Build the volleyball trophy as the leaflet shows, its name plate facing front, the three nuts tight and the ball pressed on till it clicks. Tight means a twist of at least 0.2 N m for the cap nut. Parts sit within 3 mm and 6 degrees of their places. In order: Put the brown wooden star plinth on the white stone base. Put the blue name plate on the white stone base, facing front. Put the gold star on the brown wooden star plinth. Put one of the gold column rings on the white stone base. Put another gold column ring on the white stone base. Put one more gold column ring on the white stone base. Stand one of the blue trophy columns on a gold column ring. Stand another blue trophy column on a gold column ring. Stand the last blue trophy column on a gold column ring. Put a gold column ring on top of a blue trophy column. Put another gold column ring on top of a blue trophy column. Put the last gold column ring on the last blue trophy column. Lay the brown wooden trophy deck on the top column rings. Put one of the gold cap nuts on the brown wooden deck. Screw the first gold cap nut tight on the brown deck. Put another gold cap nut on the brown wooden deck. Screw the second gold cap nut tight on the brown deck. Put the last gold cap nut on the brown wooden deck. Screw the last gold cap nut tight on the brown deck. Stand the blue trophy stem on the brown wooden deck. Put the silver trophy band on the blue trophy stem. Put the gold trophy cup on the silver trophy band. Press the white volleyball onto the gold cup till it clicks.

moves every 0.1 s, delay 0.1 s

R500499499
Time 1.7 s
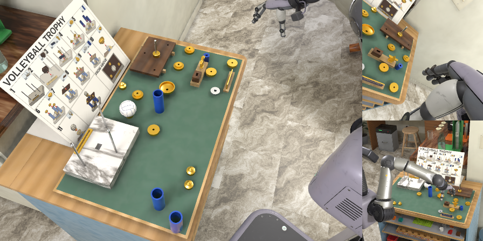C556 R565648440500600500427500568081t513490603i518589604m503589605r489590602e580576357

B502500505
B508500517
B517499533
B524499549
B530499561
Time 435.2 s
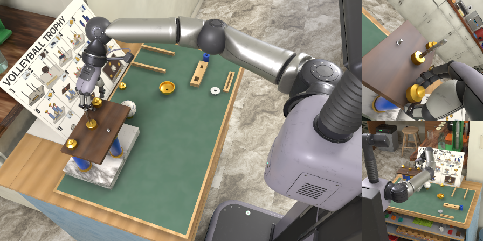C556 R439670388501600500451500413032t512517604i520560605m506561605r492534555e521632409

Rt500504500i500496500m500495500
Rt500504500i500496500m500495500
Ri501500500m500495500
Rt500499500m500495500
Rt500503499i500498499m500499499
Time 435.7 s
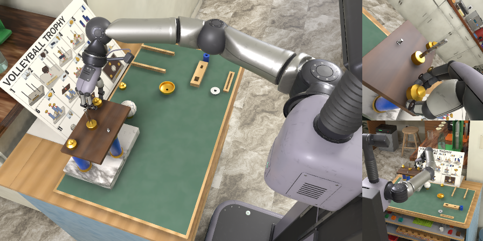C556 R439671388501600500451500413023t513521605i521557605m506555606r492534555e521632410

Rt500509498i499495499m499497498r500500498
hold
Rr500500497
Rt501509498i499495499m500496499
Ri499494499m500495499r500500498
Rt501510498r500500498
Rm500494498r500500498
Rr500500498
Rt501511497i499494498r500500498
Rr500501498
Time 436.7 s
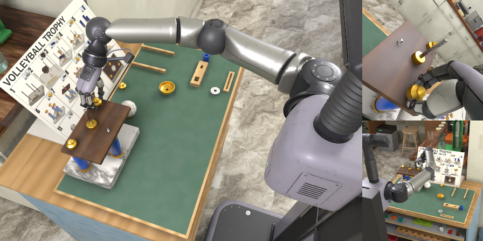C556 R439671388501600500451500413020t513522604i520555605m505555605r492534549e521632410

hold
Rr500501499
Rt501512497r500501499
Rm500494498
R500499499500503501500i499493499r500501499
R500499499500508501500i499493498
R501499499500516500500t501513496m500493497
R501499499500524500500
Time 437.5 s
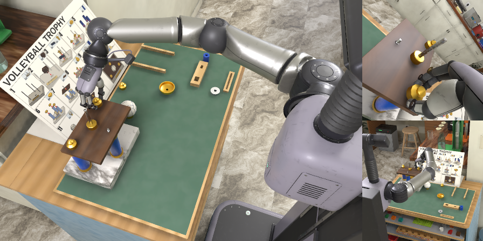C556 R439671388500600500446500416020t513522604i520555605m506555605r492536547e522632411

R500499499500530500500
R501498499500533500500e517492517
R501498499500533500500
R501498499500533501500
R501498499500533501500
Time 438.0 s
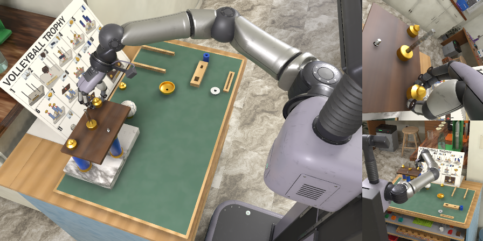C556 R439671388500600500412500452020t513522604i520555605m506555605r492536547e530628419

R500498499500533501500e505486503
R500498499500534500500
R500498499500534500500
R500498498500534500500e495488494
R500498498500533500500
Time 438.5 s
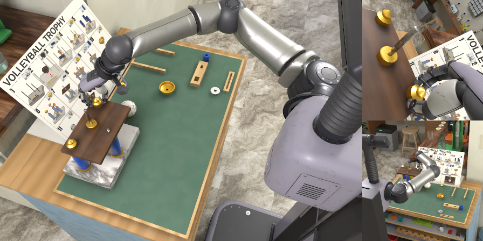C556 R439671388500600501400500501020t512522604i520554605m506554605r492536547e530621418

R500498498500533501500
R500498499500533501500
R500498498500534501500e487495485
R500498498500534500500
R500498498500534500500
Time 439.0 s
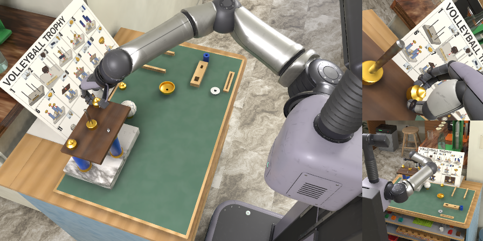C556 R439671387500600500413500549019t512522604i520554605m506554605r492536547e525618413

R501498499500533500500
R501498499500533500500
R501498499500533500500e483501476
R500498498500533500500t503514497i499495499
R501498498500533500500
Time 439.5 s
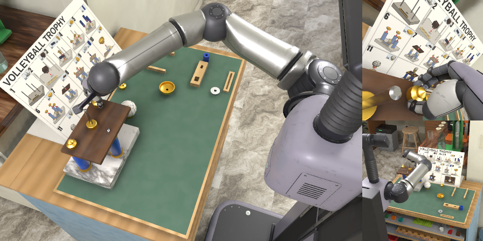C556 R439671387500600500447500585019t511522604i520554605m506554605r492536547e518618403

R500498499500533500500
R500498499501533500500
R500498498501530500500e485509471
R500499498501525500500t504514496m499493498
R501499498500517500500
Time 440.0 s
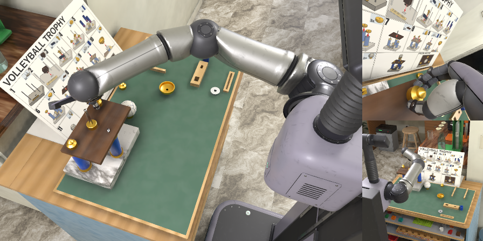C556 R439670387500600501491499600019t511522604i520554605m506555605r492536547e512620391

R501499499500509500500
hold
hold
hold
Rt502507498i500497499m500496498
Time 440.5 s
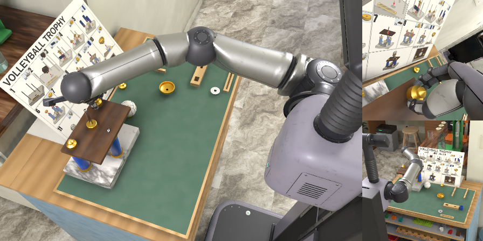C556 R439670387500600501499499600022t512521605i520555606m505556606r492536547e511621389

Rt499500500i500499500m500500501
Rt500499500i500502500m500502500
Rt500498500i500503500m500503500
Rt500497500i500504500m500504500
Rt500494500i500507500m500507500r500499502
R501499499t500495500r500499504
Rr500498505
Rt501499500r500499505
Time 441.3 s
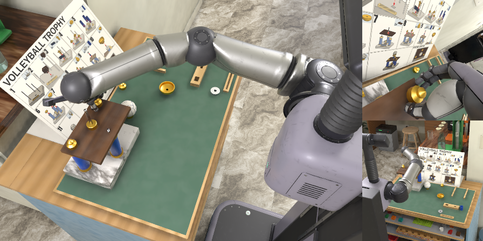C556 R439670387500600501499499600035t512516604i520563605m505563606r492534551e511621389

Rr500499504
Rr500500503
hold
hold
R500499499500493500500
R500499499500484500500
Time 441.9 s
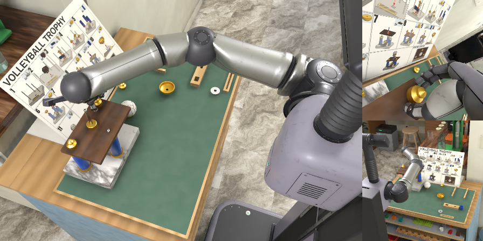C556 R439670387500600501499499600036t513515604i520563605m505564606r492534555e511621389

R500499500500473500500
R501499500500465500500e517493534
R501499500500459500500
R501499499500457500500
R501499499500457500500e522498534
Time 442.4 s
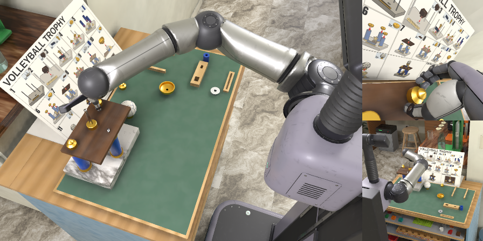C556 R438671387500600501448499586036t513515604i520563605m505564606r492534555e518618402

R501499498499457500500
R501499498499457500500
R501499499500457500500
R501499499500457500500e519508523
R501499499500457500500
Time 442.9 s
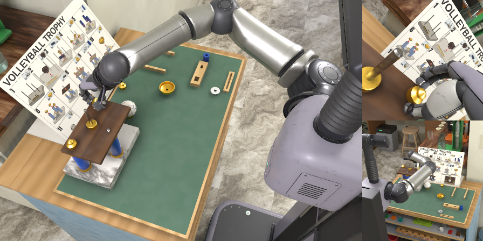C556 R439670387500600501407500536036t513515604i520563605m505564606r492534555e527618414

R501499499500457500500
R501499499500457500500
R500499499500457500500e505516508
R500499499500457500500
R500499499500457500500
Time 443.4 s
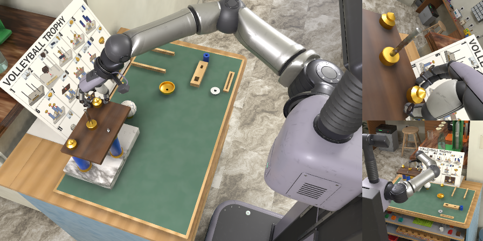C556 R439670387500600500404500473036t513515604i520563605m505564606r492534555e531624419

R500499499500457500500e490519492
R500499499500456500500
R501500499500457500500
R501499499500463501500
R501499498500472501500
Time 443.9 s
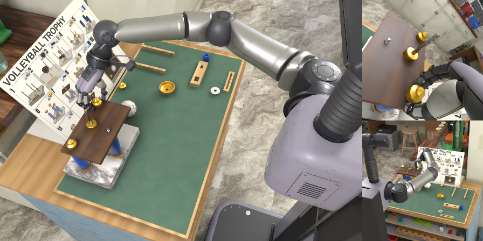C556 R439671388501600500438500421036t513515604i520563605m505564606r492534555e524631413

R501499498500483501500
hold
R501499499
hold
hold
Rt500504500i500495500m500495500
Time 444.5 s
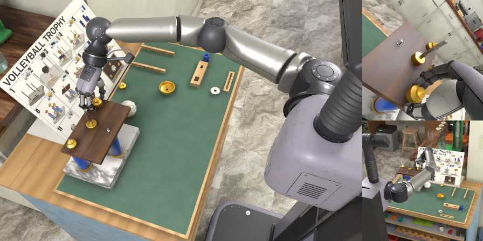C556 R439670387500600500451500413036t513515604i520563605m505564606r492534555e521631410

Rt500505500m500494500
R501500500t500505500i500495500m500494500
Rt500504500i500494500m500494499
Rt500504500i500495500m500494500
Rt500504500i500494500m500494500
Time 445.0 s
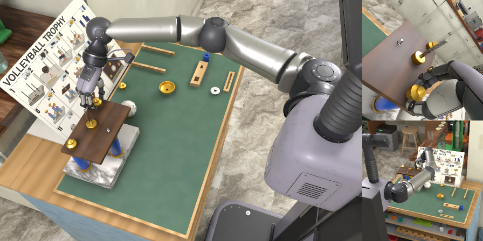C556 R439671388500600500451500413023t513521605i520556606m505556605r492534555e521631410

Rt500501500i499498500m500499500
Rt500506498i499496498m500498498
Rt501512497i499494498m500495497r500500497
Rt501515496i499492498m500494497
Rt501513497i499492498
Rt502513496i499491497m500493497r500500498
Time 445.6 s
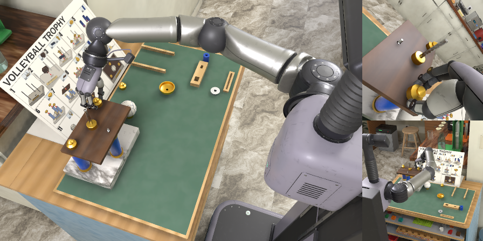C556 R439671388500600500451500413019t513523604i521555605m505554605r492534552e521631410

Rr500500498
Rr500500498
hold
Ri498492498m499493498r500500498
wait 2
Rr500501498
R501499499500501500500
R501499499500506500500
R501499499500512500500
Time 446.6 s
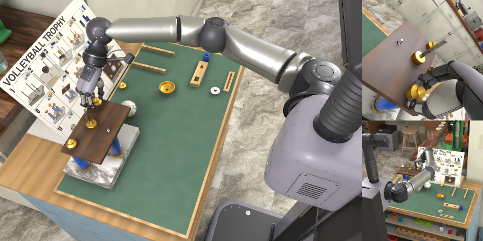C556 R439671388500600500449500414019t513523604i520555605m505554605r492535547e522631411

R501499499500520500500r500501500e513499515
R501499499500527500500
R501499499500531500500
R501498498500533500500e515490515
R501499498500533500500
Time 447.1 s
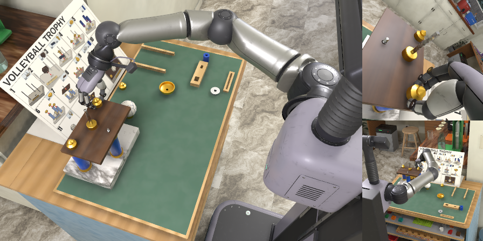C556 R439671388500600500420500439019t513523604i520555605m505554605r492536547e528628417

R501499498500533500500
R501498498500533500500
R500498498500534500500e503485501
R500498498500534500500
R500498498500534501500
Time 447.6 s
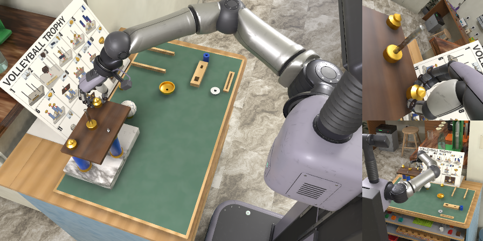C556 R439671388500600500401500486019t512522604i520554605m505553605r492536547e531622419

R500498498500533501500
R500498498500533501500
R500498498500534500500e490493487
R500498498500534500500
R500498498500534500500
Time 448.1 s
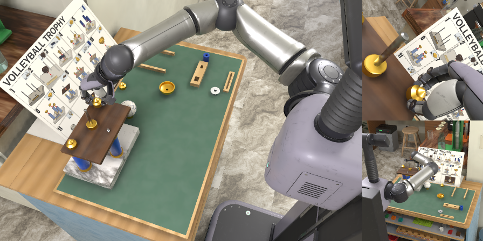C556 R439671388500600500405500530019t512522604i520554605m505553605r492536547e529618416

R500498498500533500500
R500498498500533500500
R500498498500534500500e483499478
R500499498500534500500t504515497m500495498
R500499498500534500500
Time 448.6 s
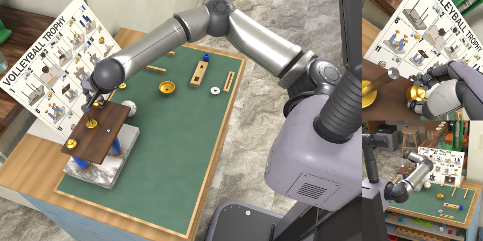C556 R439671388500600500435500576019t512522604i520554605m505553605r492536547e521616406

R500499498500533500500
R500499499500533500500
R500499499500533500500e483508471
R500499498500533500500
R500499498500528499500
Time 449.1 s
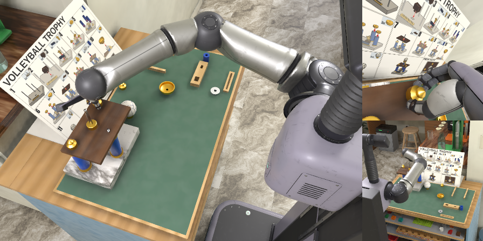C556 R439671388499600501479499598019t512522605i520554605m505553605r492536547e514618395

R500499499500522499500
R500499499500513500500
hold
hold
hold
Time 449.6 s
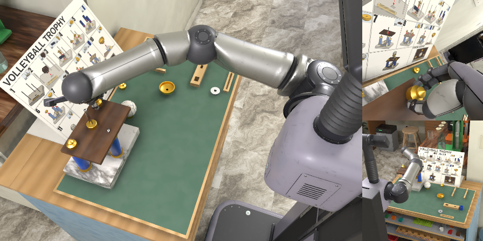C556 R439671387499600501499499600019t512522605i520554605m505553605r492536547e511620389

R500499499500500500500
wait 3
Rt504513497i499493498m500495498
Rt502505499i499497499m500498499
Rt500499500i500501500m500501500
Rt500498500i500502500m500502500
Rt500497500i500503500m500503500
R501500499t501496500i500504500m500504500
Rt501494500i500507500m500508500r500499503
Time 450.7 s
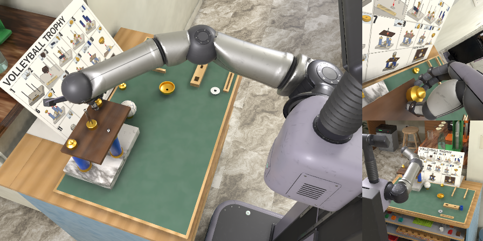C556 R439670387499600501499499600026t511518605i520557605m504557605r492536547e511620389

Rt501496500r500499504
Rt501498500m501504500r500499504
Rr500499505
Rt500501500r500499504
hold
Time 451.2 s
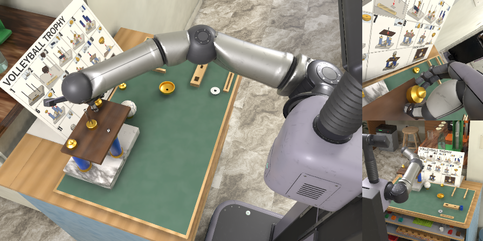C556 R439671387499600501499499600035t513515605i520563605m505563605r492534554e511620389

Rr500500502
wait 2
R500499499500493500500
R500498499500485499500
R500498499500473499500
R501499499500464500500e517491533
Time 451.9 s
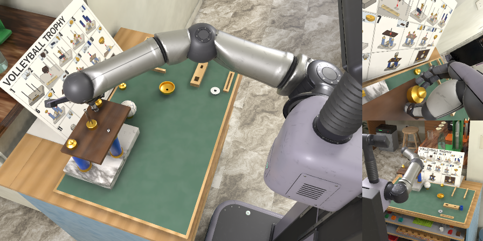C556 R439671387500600501492499600035t512516605i520563605m505563605r492534556e512619390

R501499500499459500500
R501499499499457500500
R501498499500457500500
R501499499500457500500e521500532
R501499499500457500500
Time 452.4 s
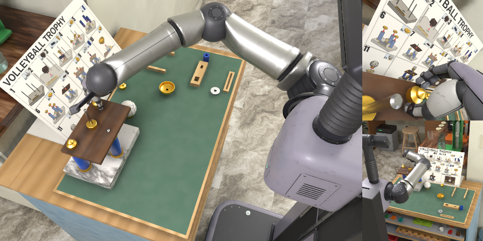C556 R439671388500600501437499578035t512516605i520563605m505563605r492534556e520615404

R500499500499457500500
R500499500500457500500e519509524
R501499499500458500500
R501499499500457500500
R501499499500457500500
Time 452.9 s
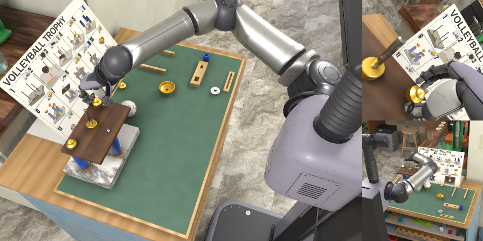C556 R439671388500600500402500518035t512516605i520563605m505563605r492534556e530618417

R500500499500457500500e505518509
R500499499500457500500
R501500499500457500500
R501500499500456500500e491521493
R501499498500456500500
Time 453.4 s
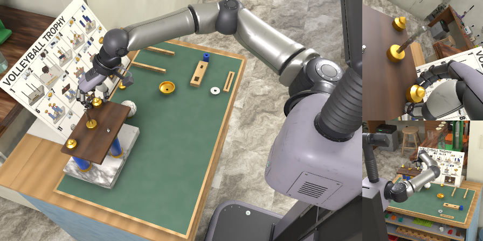C556 R439671388500600500411500455035t512516605i520563605m505563605r492534556e529626419

R500499498500457500500
R500498498500464501500
R501499498500472501500
R501499498500483501500
R501499498500492500500
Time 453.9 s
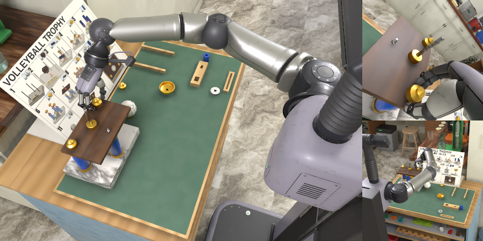C556 R439671388500600500445500417035t512516605i520563605m505563605r492534556e523630412

hold
R501499499
hold
Rt500505500i500495500m500496500
Rt500506500m500495500
R500499500t500506500i500494500m500495500
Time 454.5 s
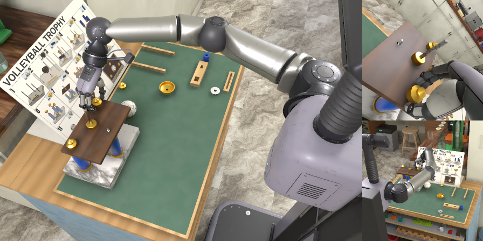C556 R439671387500600500451500413030t513518605i520561606m505561605r492534556e521630410

Rt500505500i500494500m500495500
R500499499t500505500i500494500m500495500
Rt500500499i500499500m500495500
Rt500503499i499497499m500499499
Rt501509497i499494498m500497498r500500499
Rt501514497i499492498m500495498r500500497
